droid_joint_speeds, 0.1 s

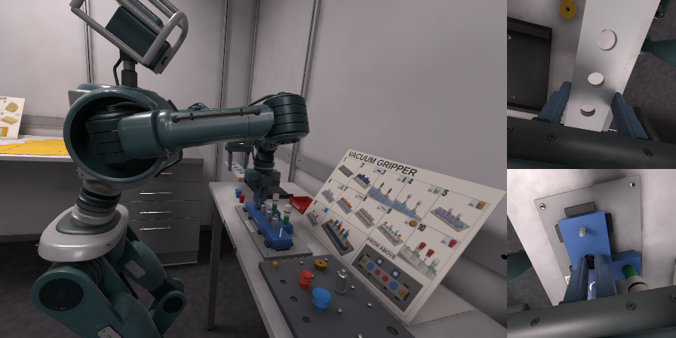R joints 103 16 -110 99 -79 73 -13, 420 -20 38, -1 -1 -100, 100 3 -1, 11. L joints 98 55 -91 118 -83 93 -26, 396 215 104, 0 1 -100, -100 -1 0, 56. Torso joints 369. Base. Camera 149 -727 345, 31 92 -24, 95 -29 10

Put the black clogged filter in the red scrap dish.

[0.04, 0.03, 0.02, 0.05, 0.02, 0.02, 0.01, 0.93, 0.00, 0.00, 0.00, 0.00, 0.00, 0.00, 0.00, 0.55, 0.000, 0.000, 0.000, 0.00]
